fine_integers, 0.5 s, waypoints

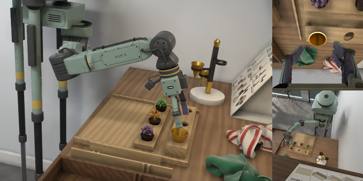R 741 -400 131, 34 0 -94, 0 100 0, 82. Base. Camera 771 -1388 619, -17 91 -39, 97 22 9
74093,-40040,13067,-62,27910,4,8190,0,0,0

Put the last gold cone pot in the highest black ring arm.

74354,-40015,8554,-62,27913,7,8191,-2,-1,-1
